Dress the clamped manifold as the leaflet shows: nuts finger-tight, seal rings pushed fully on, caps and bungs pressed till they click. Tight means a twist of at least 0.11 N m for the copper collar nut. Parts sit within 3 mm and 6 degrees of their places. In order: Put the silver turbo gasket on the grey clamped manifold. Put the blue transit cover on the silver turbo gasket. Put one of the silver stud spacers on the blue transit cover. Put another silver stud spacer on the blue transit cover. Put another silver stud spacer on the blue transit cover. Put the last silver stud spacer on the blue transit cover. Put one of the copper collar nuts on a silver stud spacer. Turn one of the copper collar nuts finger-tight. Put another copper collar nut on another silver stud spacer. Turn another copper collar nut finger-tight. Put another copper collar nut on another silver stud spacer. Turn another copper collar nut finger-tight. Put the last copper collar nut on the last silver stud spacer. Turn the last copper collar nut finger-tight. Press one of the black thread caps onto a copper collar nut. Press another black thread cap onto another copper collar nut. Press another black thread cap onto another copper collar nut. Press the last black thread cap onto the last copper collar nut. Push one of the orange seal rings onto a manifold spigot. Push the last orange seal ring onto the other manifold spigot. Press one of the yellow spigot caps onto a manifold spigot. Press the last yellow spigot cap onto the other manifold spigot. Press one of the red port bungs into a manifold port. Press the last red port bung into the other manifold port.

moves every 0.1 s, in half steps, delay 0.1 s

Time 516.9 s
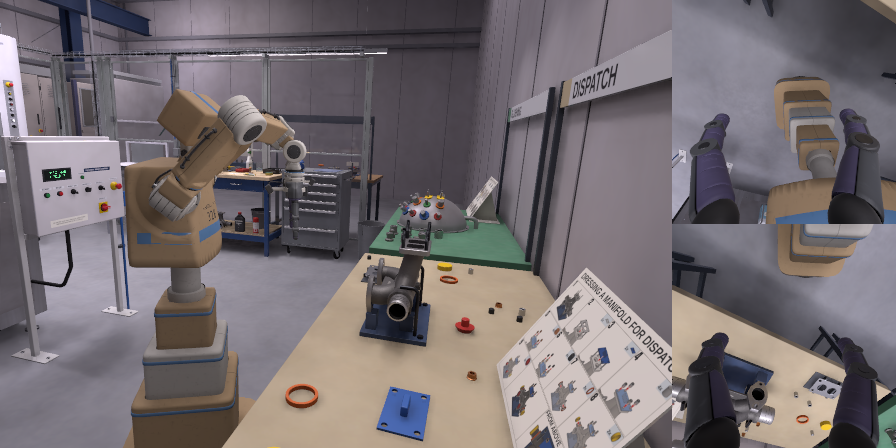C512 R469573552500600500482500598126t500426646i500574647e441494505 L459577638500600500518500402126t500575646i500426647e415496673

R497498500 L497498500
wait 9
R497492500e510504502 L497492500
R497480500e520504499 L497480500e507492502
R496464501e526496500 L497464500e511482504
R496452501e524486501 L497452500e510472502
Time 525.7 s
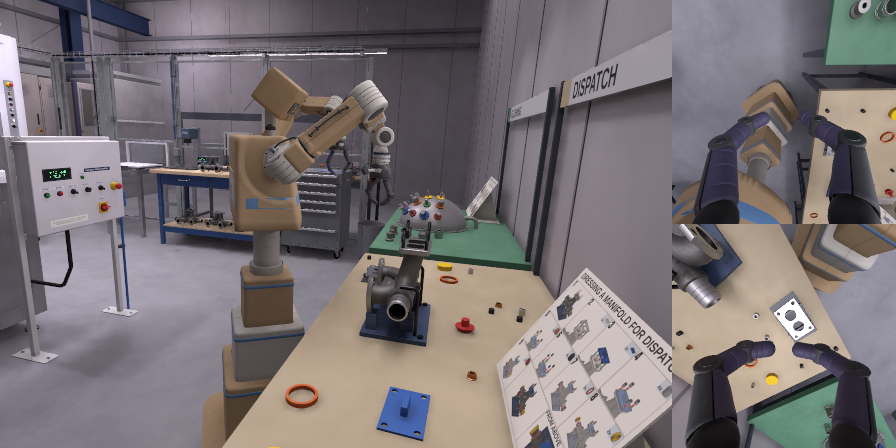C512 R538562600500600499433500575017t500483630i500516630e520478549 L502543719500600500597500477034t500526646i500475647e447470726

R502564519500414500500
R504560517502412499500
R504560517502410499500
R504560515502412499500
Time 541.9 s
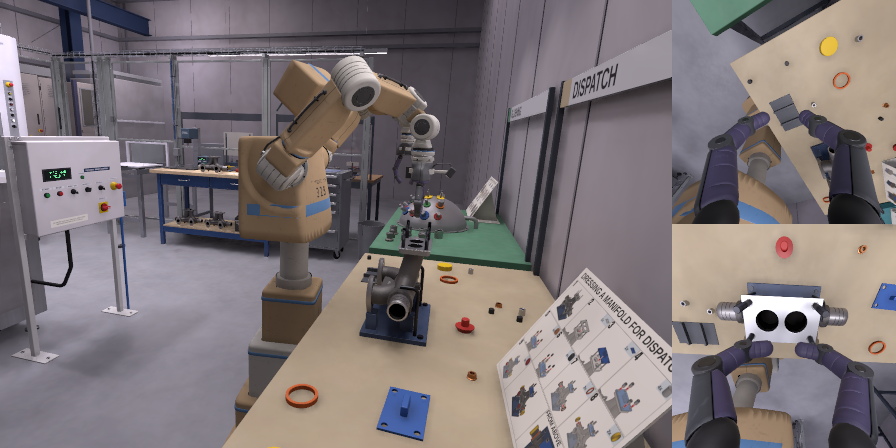C512 R557550518500600501475501403022t500480630i500519630e508472489 L569543651500600500579500438034t500526646i500475647e522470681

R485442435
R484484427
R485516435
R488526453
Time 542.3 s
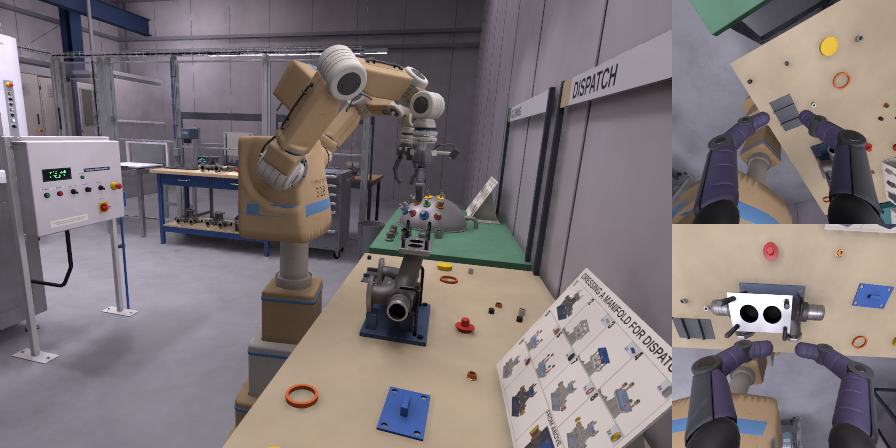C512 R554541505500600501475501403022t500480630i500519630e500467487 L569543651500600500579500438034t500526646i500475647e522470681

R490518472
R494508489
hold
hold
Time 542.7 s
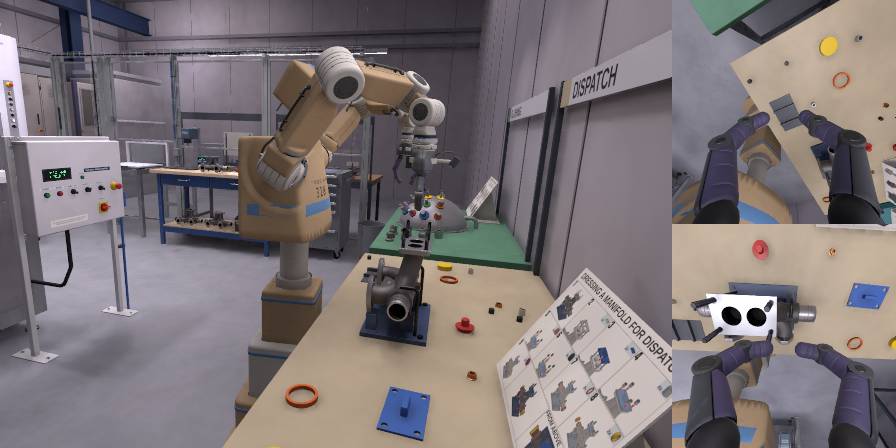C512 R553545500500600501475501403022t500480630i500519630e499469482 L569543651500600500579500438034t500526646i500475647e522470681

hold
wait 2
Rt500498502i500502502
Rt500487511i500513511
Rt500468517i500533517
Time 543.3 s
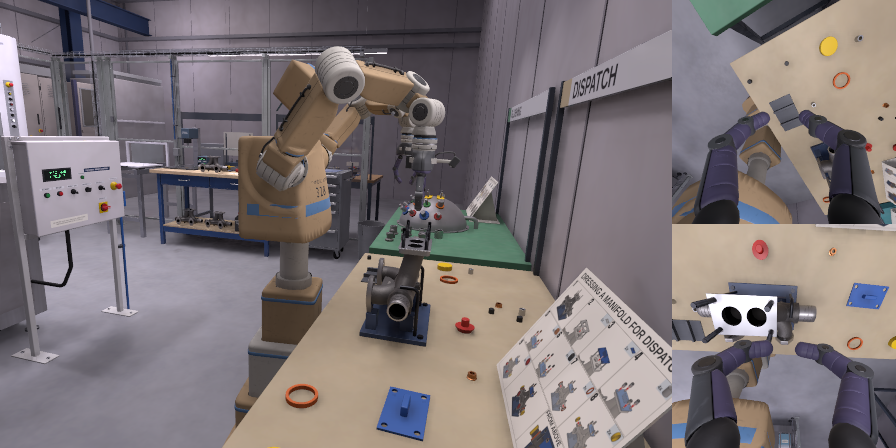C512 R553545500500600501475501403024t500479631i500520632e499469482 L569543651500600500579500438034t500526646i500475647e522470681

Rt500454514i500543515
Rt500460505i500538506
Rt500475499i500526499
hold
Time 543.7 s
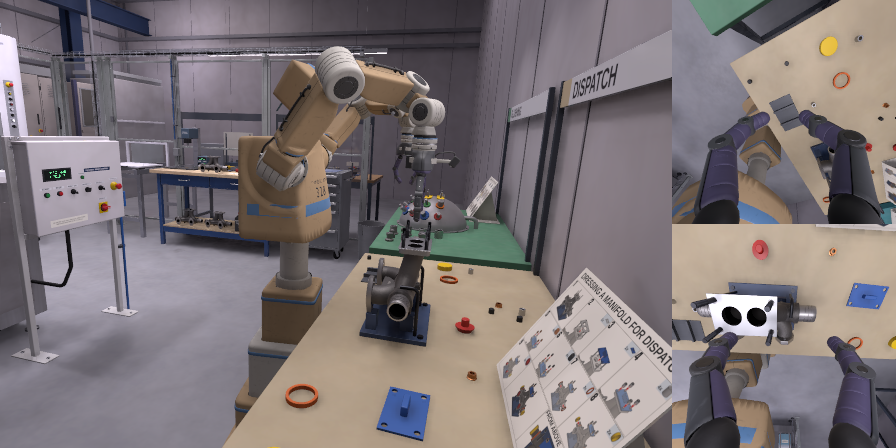C512 R553545500500600501475501403116t500432648i500565648e499469482 L569543651500600500579500438034t500526646i500475647e522470681

hold
hold
R497490500500502500500t500512500i500488500
R497484497500504500500i500488500
R500482484500508500500t500511499i500489499
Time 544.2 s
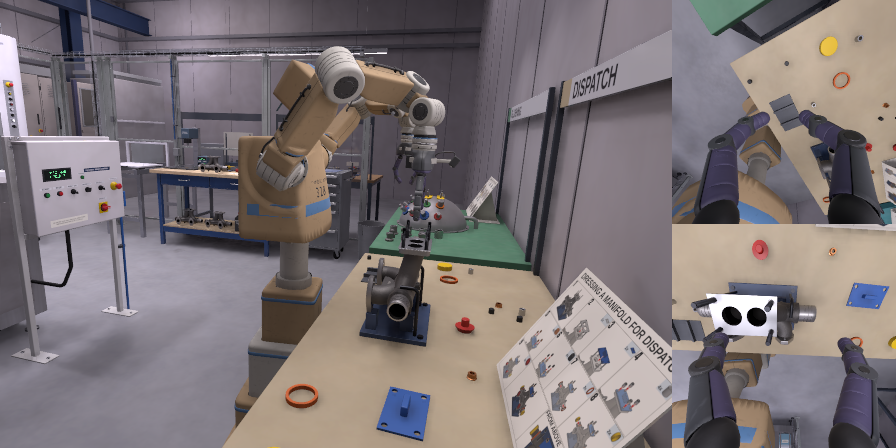C512 R553544500500600501474501403126t500428647i500571647e499469482 L569543651500600500579500438034t500526646i500475647e522470681

R503488466500512500500t500507499i500490499
R508512450500518500500t500506500i500489500
R511538437500524500500t500505500i500488500
R510558427500534500500t500506500i500487500
